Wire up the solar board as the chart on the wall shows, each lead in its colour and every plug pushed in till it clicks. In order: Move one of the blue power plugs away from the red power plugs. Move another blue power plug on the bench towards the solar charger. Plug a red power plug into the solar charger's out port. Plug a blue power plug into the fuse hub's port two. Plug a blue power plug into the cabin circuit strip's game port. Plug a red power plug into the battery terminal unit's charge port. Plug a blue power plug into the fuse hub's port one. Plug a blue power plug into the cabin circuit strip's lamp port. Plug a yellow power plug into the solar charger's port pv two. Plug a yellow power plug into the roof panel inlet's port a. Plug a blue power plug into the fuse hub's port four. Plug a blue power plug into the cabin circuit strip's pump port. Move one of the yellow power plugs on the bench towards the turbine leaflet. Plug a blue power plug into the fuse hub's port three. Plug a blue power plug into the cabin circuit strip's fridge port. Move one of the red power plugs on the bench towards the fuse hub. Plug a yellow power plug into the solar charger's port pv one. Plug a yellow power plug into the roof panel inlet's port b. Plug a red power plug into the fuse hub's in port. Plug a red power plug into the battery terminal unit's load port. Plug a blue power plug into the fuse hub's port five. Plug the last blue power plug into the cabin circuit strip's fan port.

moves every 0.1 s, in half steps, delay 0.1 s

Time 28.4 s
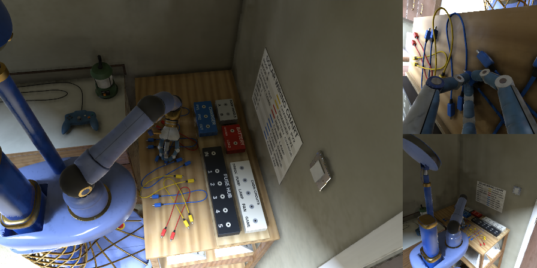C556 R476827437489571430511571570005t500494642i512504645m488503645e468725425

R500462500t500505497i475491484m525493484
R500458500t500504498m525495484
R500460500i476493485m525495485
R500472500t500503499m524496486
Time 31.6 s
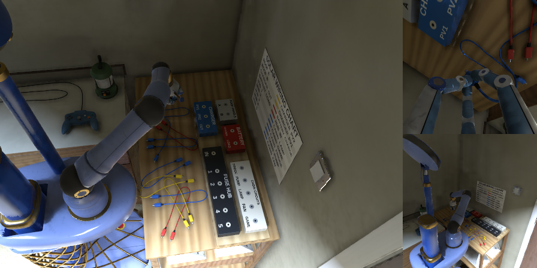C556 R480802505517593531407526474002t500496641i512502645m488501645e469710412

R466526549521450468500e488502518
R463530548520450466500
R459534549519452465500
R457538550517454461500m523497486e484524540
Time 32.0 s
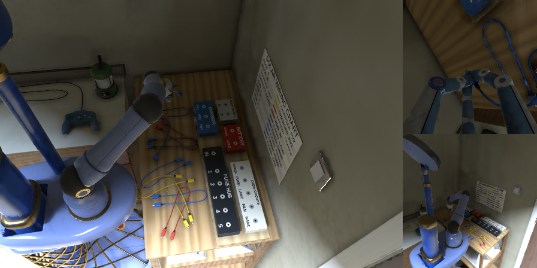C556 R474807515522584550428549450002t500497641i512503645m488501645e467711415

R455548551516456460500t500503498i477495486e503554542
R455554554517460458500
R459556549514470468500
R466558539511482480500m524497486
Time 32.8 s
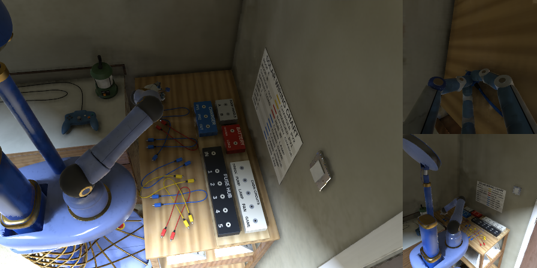C556 R460827534526564572478577440002t500497641i512503645m488501645e466734431

hold
Rt500503499
hold
hold
Rt500502499i484495491m515495492
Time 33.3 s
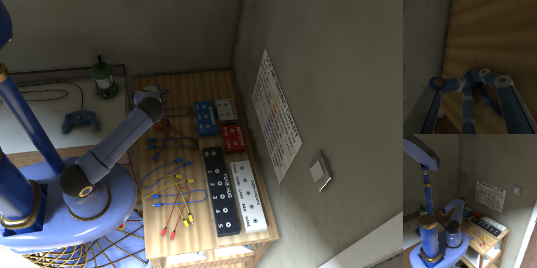C556 R460828534527564572478577440002t500497641i512503645m488502645e466734431

Rt500500499i496499498m504499498
Rt500499500i501500500m500501500
Rt500499500i501501500m499501500
Rt500498500i501501499m499501499
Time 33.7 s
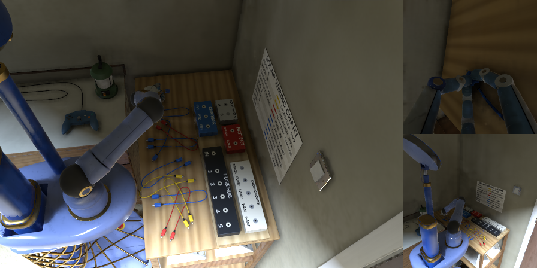C556 R460828534527564572478577440006t500496641i514503646m486502645e466734431

Rt500497500i501502499m499501499
Rt500490502i505505500m495505500
Rt500482504i510509501m489511501
Rt500483504m491510501
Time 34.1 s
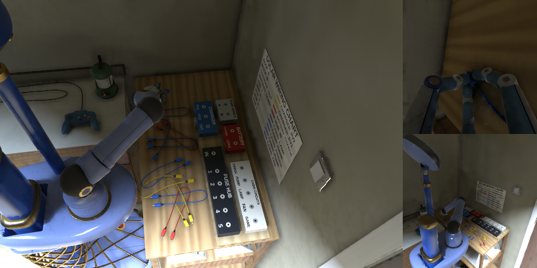C556 R460828534527564572478577440015t500489642i517506645m483505645e466734431

Rt500488503i506506501m494506501
Ri502503501m498503501
Rt500497501
R500500500i501502501
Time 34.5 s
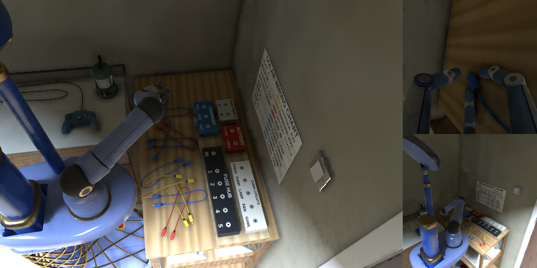C556 R460828534527564572478577440038t500473646i524512646m476513646e466734431

R500498500
R500496500496500501500i501503501m499502501
R500494500482500506500
R501492502471500511500i500501500
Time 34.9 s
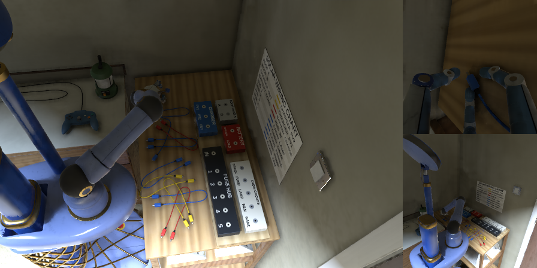C556 R460828533526566570477575438039t500473646i524513647m476513647e466733432

R501486504468500513500m500501500e447454523
R502480506468502513500e474482511
R501482504466502511500e499512506
R500486503465500513500
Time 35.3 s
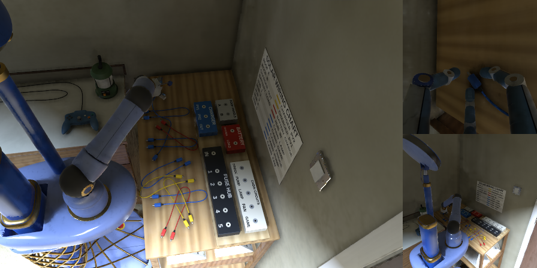C556 R460825534519585550470553421040t500472646i524514647m476514647e457726436

R500484500463500514500
R500478500466500514500
R497470500475498510500
R499462498483498507500
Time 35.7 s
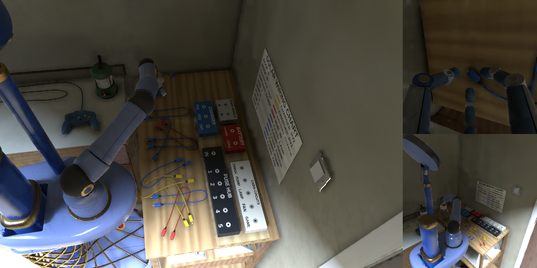C556 R460821534511595530467532411040t500472646i524514647m476514647e458733438

R500458500
R500464500
R500478500
hold
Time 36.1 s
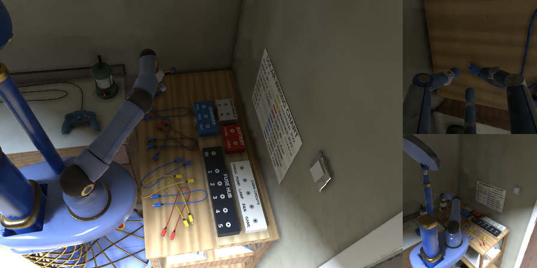C556 R459813534509596525467527409040t500472646i524514647m476514647e456732439

hold
hold
R502486482499510506500t500496500i503501500m497501500
R501474463498522511500t500491500i508504500m492504500
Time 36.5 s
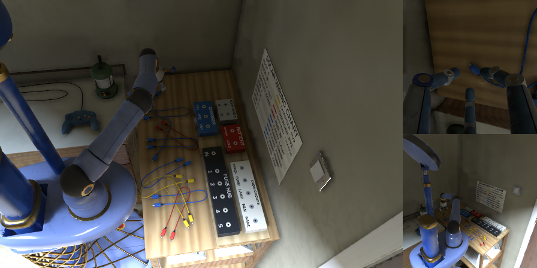C556 R460812532508597525464526410041t500472646i525515647m475515647e457730438

R500472451499538520500t500488500i511506500m490506500
R499476450499552526500
R501482450498558528500
R501488453496558530500m498501500
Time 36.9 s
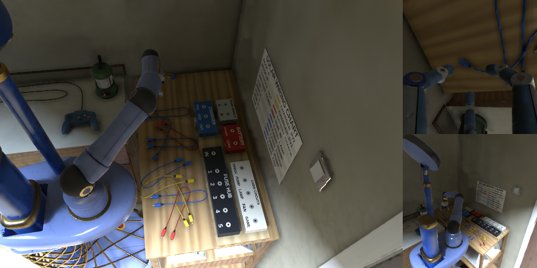C556 R459807522501597523431517429064t500460647i535520647m466520647e462722429

R500492456492558530500
R499494457491560529500
R500496458491560529500
R501496460489558530500
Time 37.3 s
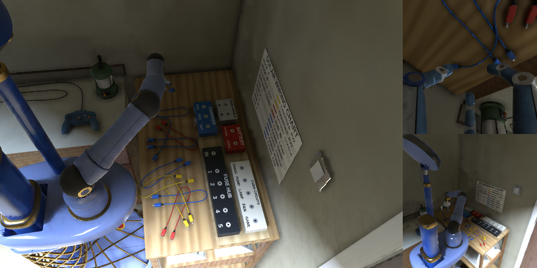C556 R459805513491598520408500461065t500460646i535521647m465520647e465718424

R502498462487558526500
R501500463484558526500e517496478
R500500466484556526500
R501500467484556526500
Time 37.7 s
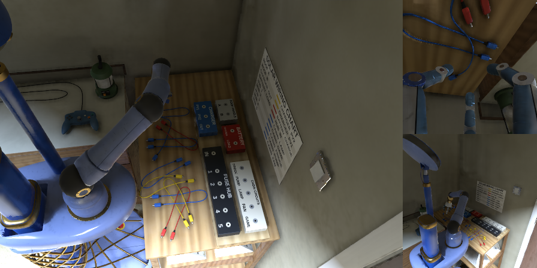C556 R459805505480597517402479506065t500460646i535521647m465520647e468715419

R500500466481556525500
R502500464479556525500
R501502467477556523500
R501504467477556523500
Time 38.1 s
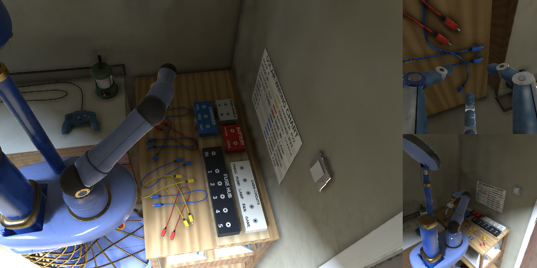C556 R459805498469594514420467549065t500460646i536521647m465520647e470714414

R500502466476554525500
R500502466475554523500
R501504467471554521500
R500504468469552522500
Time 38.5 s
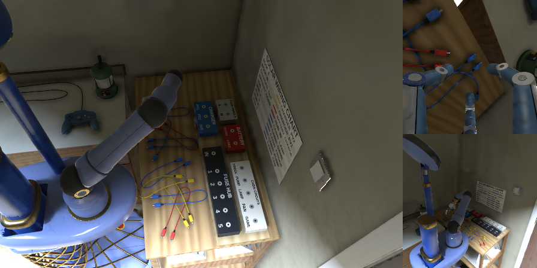C556 R459806489458590511459471586065t500460646i536521647m465520647e472712411

R500504468469552522500
R500504466468552520500
R500502466467550519500
R500504466467550519500
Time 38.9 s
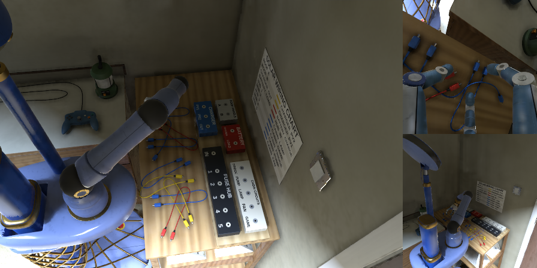C556 R458806483450586508495488599065t500460646i536521647m465520647e472712409

R500506466465550520500
R500504466462548519500
R500504466459546519500
R499506464458546517500
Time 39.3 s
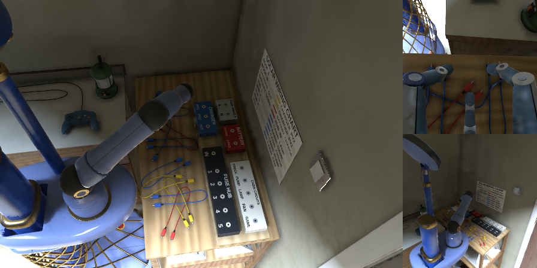C556 R458807475441580506532517593065t500460646i536521647m465520647e472711408

R499506461458546517500
R499506461458546517500
R500508458456544517500
R499510457454542515500
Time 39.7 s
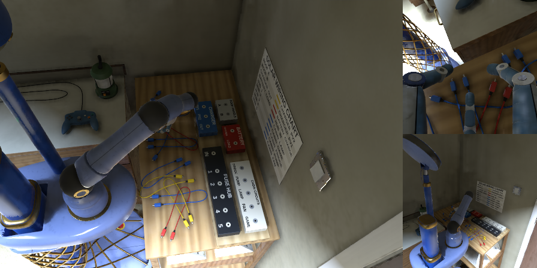C556 R458808466432573503559553561065t500460646i536521647m465520647e473711407

R499514457454540515500
R499518454452540515500
R500530456452538515500
R499542464455534512500
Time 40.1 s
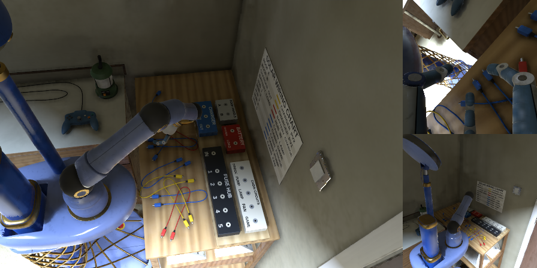C556 R458812457425566500565573524065t500460646i536521647m465520647e474712407

R498546477471522508500
R499540488488508504500
R499522496
R499508498499500498500
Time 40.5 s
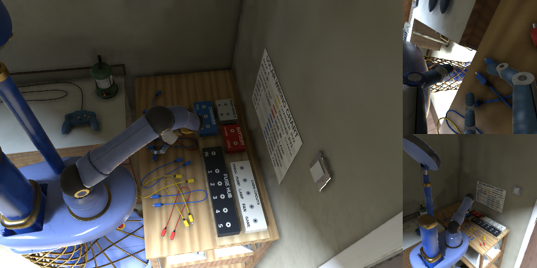C556 R457820453421562499562579501065t500460646i536521647m465520647e477719409

hold
hold
hold
hold
R500500500500496497500t500505500i495497500m505497500
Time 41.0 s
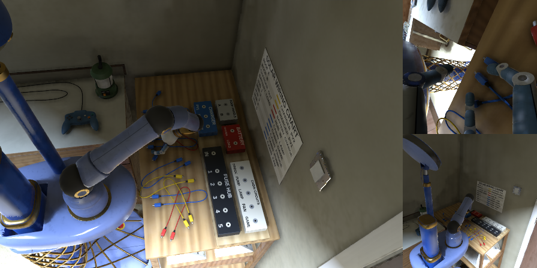C556 R457821452422563499563578501065t500460646i536521647m465520647e477719410

R500500503501494494500t500511500i490494500m510494500
R500504503501494492500t500512500i489494500m511494500
R500508503500494490500t500512500i489494500m511494500
R500510503500494490500t500506500i495497500m505497500
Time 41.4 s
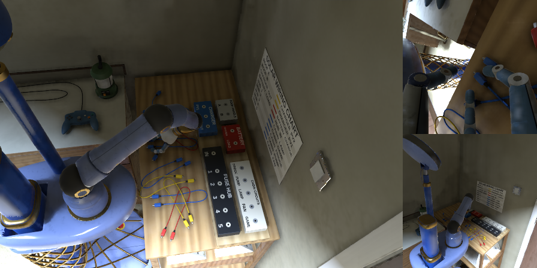C556 R457822453425566496566575504043t500471647i526515647m474515647e475718411

R500514503500494493500t500506498i492495497m508495497
R498516501501496494500t500502500i498499500m502498500
R498518501t500501500i498499499m502498499
R498516501500498497500t500508498i490494496m510494496
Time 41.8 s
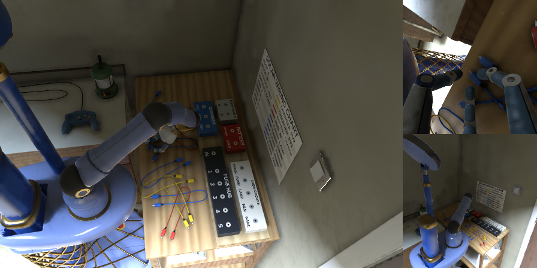C556 R457824453429570494569572506028t500477646i519511645m481511646e474718413

R500512500t500516493i480489489m520489489
R500506500t500517492i480488488m521488488
Rt500509496i486493493m514493493
Rt500488506i506507505m493508505
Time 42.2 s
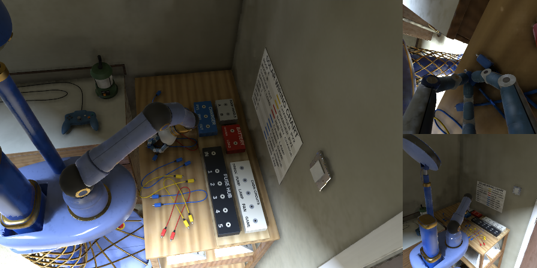C556 R457827453429570493570571507007t500491640i513503642m488502642e475720414

Ri508509507m491510506
Ri508510505m491511505
Rt500496502i503504502m497505502
R500502500t500503501i494498500m506498500
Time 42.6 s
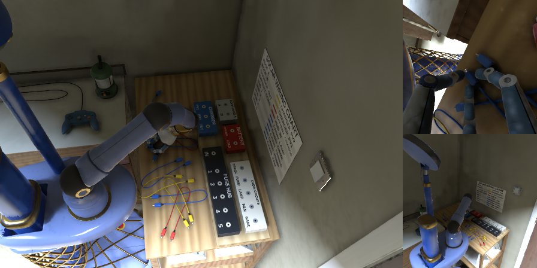C556 R457827453429571493570571507026t500480646i519510647m481510647e475720414

R500506500t500509500i494496499m510495499
R500508500t500505500i493496499m506497499
Rt500505500i494497499m506497499
Rt500502499i494498498m505498498
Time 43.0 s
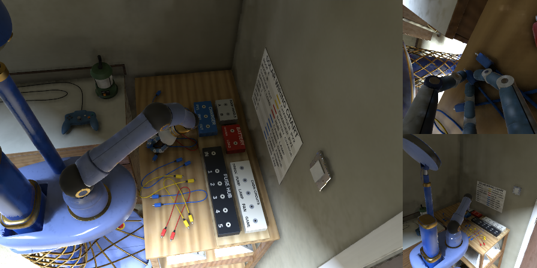C556 R457828453429571493570571507014t500486646i515507647m487507647e475720414

Rt500508496i487495493m513494493
R499496498t500510494i483492490m517492490
R499488498t500509494i483492489m517492489
R500478500t500508495i481492488m520492488
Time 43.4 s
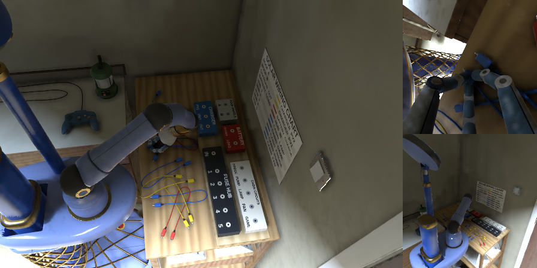C556 R457828453429571493570571507007t500492644i513504646m488504646e474720414

R500468500t500508496i479492487m521491487
R500460500t500510495i477491485m523491485
R500458500
R500466500t500509495
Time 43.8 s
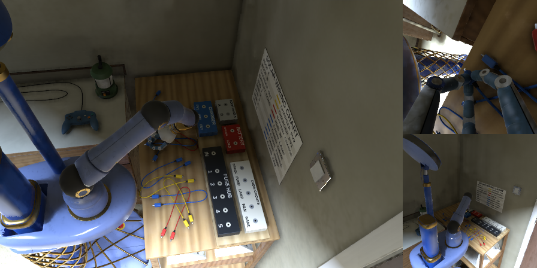C556 R457822453430571494570571507006t500493643i512504646m488504646e473716412

R500482500
R500494500t500508495i477492485
Rt500508496i477492486m523492486
hold
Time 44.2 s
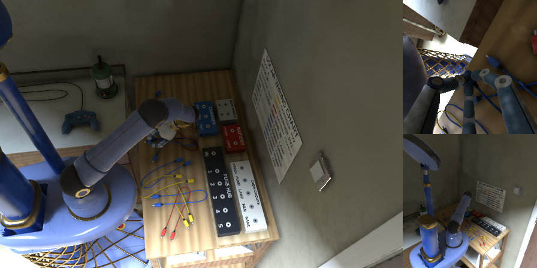C556 R457817453429571493570571507006t500493643i512504646m488504646e472713411

R502492499
R509472499
R524454500506496498500t500507496i477493486
R549446500519482492500t500506496i478493486m522493486
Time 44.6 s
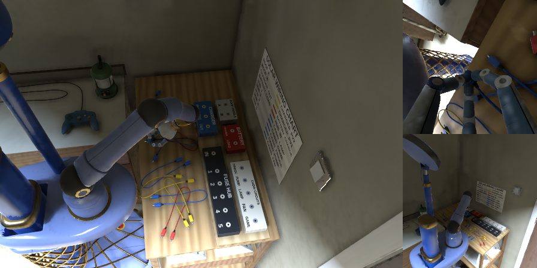C556 R458814453430571494570571507006t500493643i512504646m488504646e471711410

R568450499531470485500i478494487
R572460501541462481500
R567468504544456479500i477493486m523493486
R561472510540454477500t500507497i476493485m524493485
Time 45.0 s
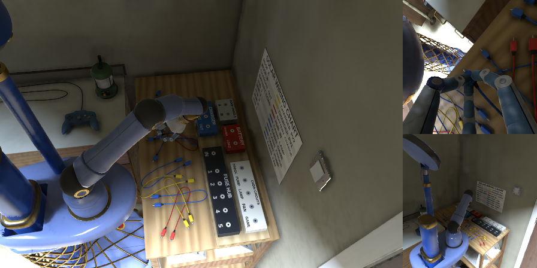C556 R473803454440580498572556541006t500493643i512504646m488504646e470705403

R556476517539454475500
R549478521536452475500
R546478526535450473500i476494485
R539480531532450472500t500506497i477494486m523494486
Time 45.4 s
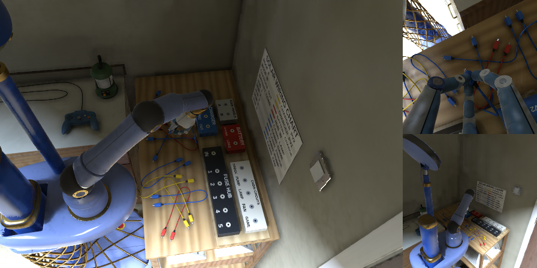C556 R484799457453588502560530574005t500493643i512505646m488504646e470703401

R536484533529450472500t500505497i477495486
R531486537528448470500i478495487
R528488539525448470500t500504498m522495487
R523490543524448468500
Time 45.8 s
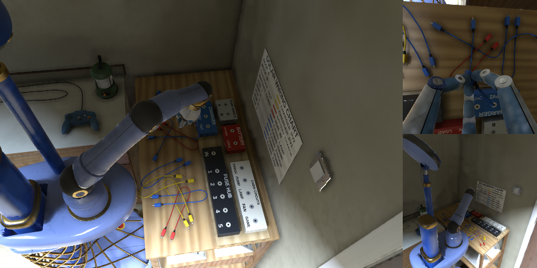C556 R494796466472596510524497597006t500493643i512505646m488504646e468701400

R520494545521446468500m523495487
R514498544517446466500
R508502546515446465500
R504506547512446465500t500503498
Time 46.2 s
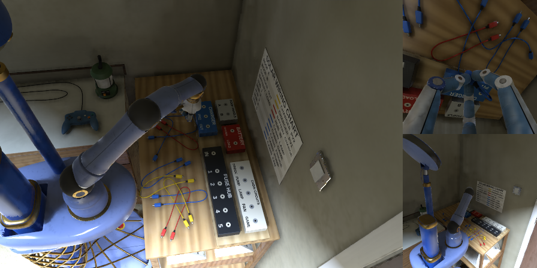C556 R498795474488598516486483598006t500493643i512505646m488505646e467700401

R500508549509446464500
R497510548508446463500
R494512546505446462500i476495486m524495486
R491514546502448462500i475494485m525494485
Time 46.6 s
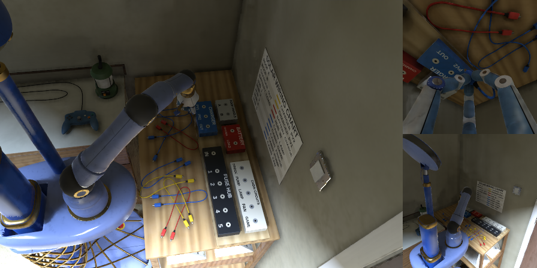C556 R499797485506597522443485581006t500493643i512505646m488504646e465700405

R489518547501448460500
R487520548498448460500i476495485m524495485e475504535
R486520546496450459500e471506542
R485522548492452457500m525495485e463506548
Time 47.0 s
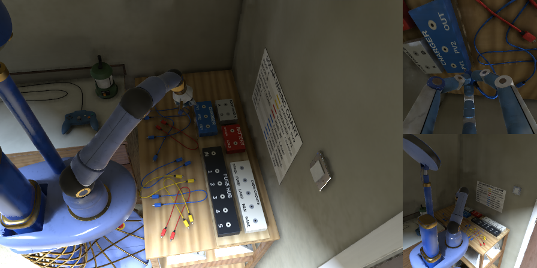C556 R497800496524593529414506551006t500493643i512505646m488504646e460700411

R483524549489452456500i475495485e456508556
R483526549486452456500m525495484e450514560
R481528550485454454500m526495484e445520564
R478534552484456453500t500503499e444528567
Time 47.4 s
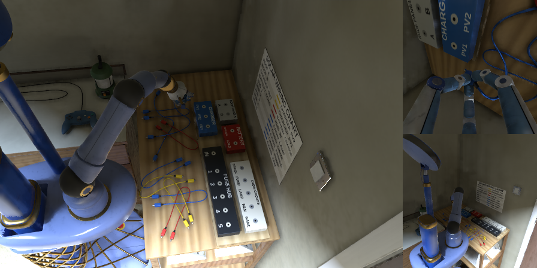C556 R495805507540585534408537515005t500493643i512505646m489504646e452702423

R474540553482458454500i474494484
R472548554479460453500
R474554553479464456500i475495485
R478562545485474464500t500502499
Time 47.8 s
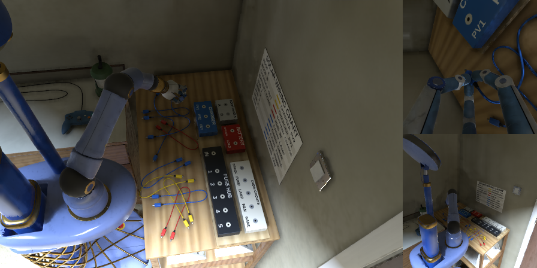C556 R490813518555574539427565479005t500493643i512505646m489504645e441711437

R485562530491484477500t500501499m525496485
R492552516496494488500
R496538505t500501500i475496486
R500520500i475495484m526495484
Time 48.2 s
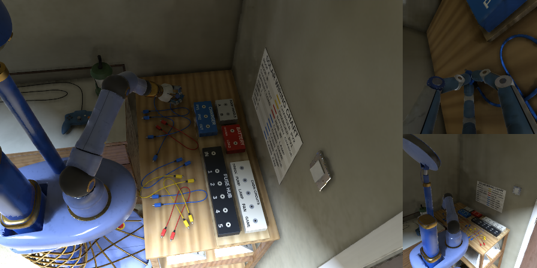C556 R486827526562567541444574463006t500493643i512505646m489504645e436726447

R502504499t500502499i474495484
Rt500502499i475495485m526496484
Rt500501499i475496485
Rt500501500i485495492m516497492
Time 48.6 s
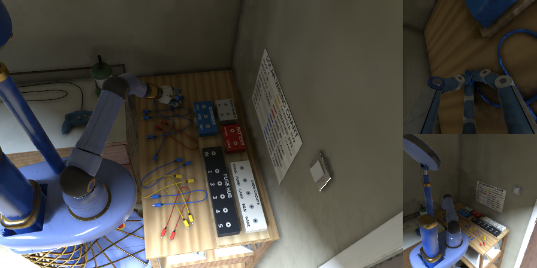C556 R486828526563566541444575464006t500493643i512505645m489504645e435726447

Rt500501500i497499499m503499499
Rt500499500i500501500m499500500
Rt500498500i501502500m499501500
Rt500497500m499501500
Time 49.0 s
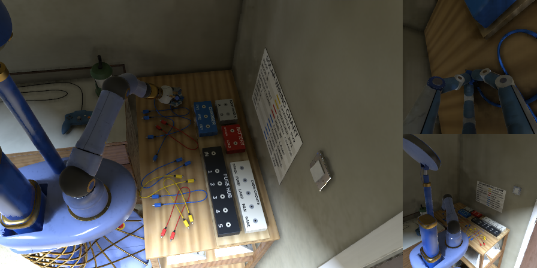C556 R486828526563566541444575464009t500492644i514505646m487505646e435726447

Rt500497500i501502499m499501499
Rt500491501i506505500m494505500
Rt500485502i512510500m488509500
Rt500486502i511509501
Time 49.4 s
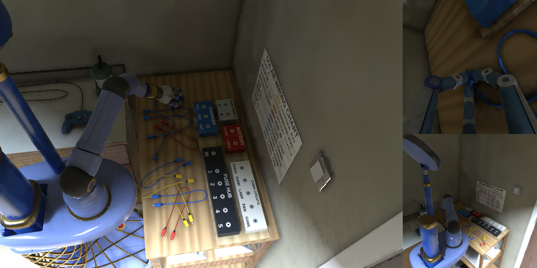C556 R486828526563566541444575464020t500485644i518508646m483508646e436726447

Ri505504501m495505501
Rt500496501i502503502
Rm499502501
Ri502503501
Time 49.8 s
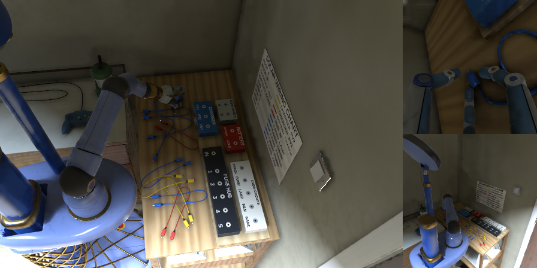C556 R486828526563566541444575464038t500473646i524512646m476513646e435726447

R500500500t500499500m499503500
R502498499496500505500i502504501
R503494500489500515500i502504501
R504490502483500524500m499503501
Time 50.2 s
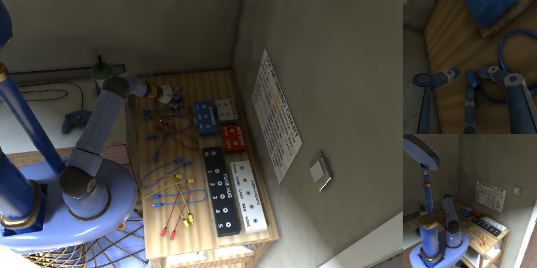C556 R486828526562568540443574463039t500472647i524513646m476513646e436725447

R504486502482500530500m500501501
R504486502482500530500i500499500m500499500
R504486502482500530500
R506484501480500531500i499498499
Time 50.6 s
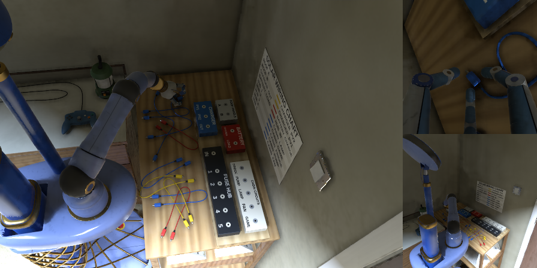C556 R486825526545585528429553454042t500472646i525516647m475515647e450727441

R506478501482498530500
R504474499484498529500i499499500
R502468499486500522500
R502462499492500513500
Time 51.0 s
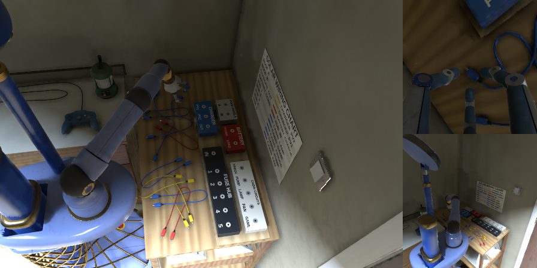C556 R486821526525595516420530448041t500472646i524514647m475514647e455735440

R502460499497500507500
R502464499
hold
hold
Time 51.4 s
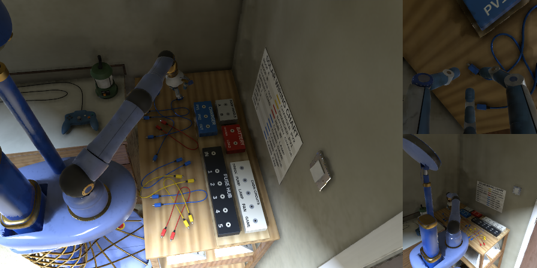C556 R487813526521597514419525448040t500472646i524514647m475514647e455733440

R500500500
hold
R499492496501504502500t500495500i504502500m496502500
R495480486503514505500t500490500i509505500m492505500
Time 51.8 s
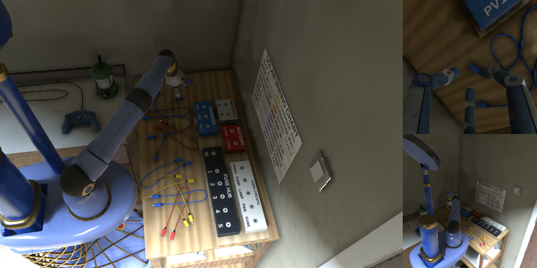C556 R486812526521597514418525448042t500471647i525514647m475515647e455733440

R492472479508528511500t500489500i510506500m490505500
R490472475511546519500m493504500
R491478477513556525500
R493486476511560526500
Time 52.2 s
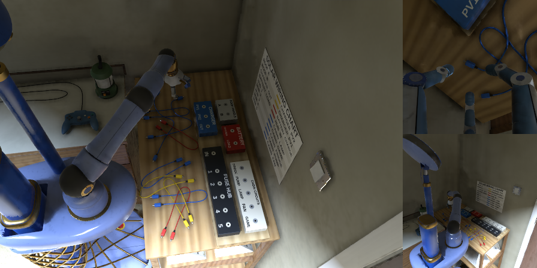C556 R484807521513598517404517478063t500460647i534520647m465520647e458724434

R493490476510560527500
R493490476510560527500
R491494477507558527500
R492496479505558528500
